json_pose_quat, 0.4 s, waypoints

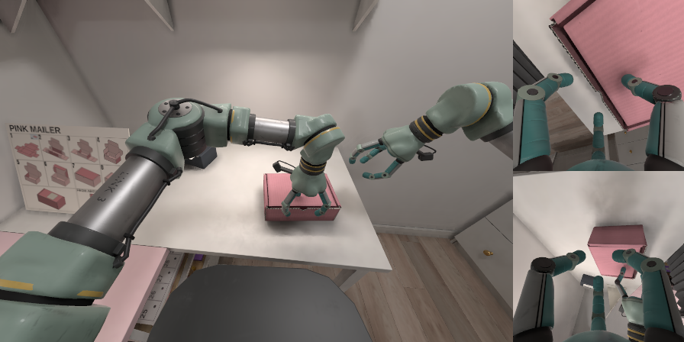R 529 -301 181, 26 42 -87, -81 59 4, 46, tips 0 -30 147, 27 16 146, -28 16 146. L 437 -118 92, 1 0 -100, 100 5 1, 81, tips 0 46 146, 43 -25 147, -43 -25 146. Base. Camera 110 1 518, 75 4 -67, 5 -100 0
{"right": {"position": [0.529, -0.301, 0.181], "rotation": [0.219, -0.435, 0.863, 0.132], "gripper": 0.046, "thumb": [0.000, -0.030, 0.147], "index": [0.027, 0.016, 0.146], "middle": [-0.028, 0.016, 0.146]}, "left": {"position": [0.437, -0.118, 0.092], "rotation": [0.004, 0.690, 0.723, 0.001], "gripper": 0.081, "thumb": [0.000, 0.046, 0.146], "index": [0.043, -0.025, 0.147], "middle": [-0.043, -0.025, 0.146]}, "base": [0.000, 0.000, 0.000]}

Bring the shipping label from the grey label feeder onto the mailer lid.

{"right": {"position": [0.529, -0.301, 0.182], "gripper": 0.032, "thumb": [0.000, -0.024, 0.146], "index": [0.022, 0.013, 0.145], "middle": [-0.023, 0.014, 0.145]}, "left": {"position": [0.434, -0.058, 0.142], "rotation": [0.002, 0.690, 0.724, 0.000], "gripper": 0.084, "thumb": [0.000, 0.049, 0.146]}}
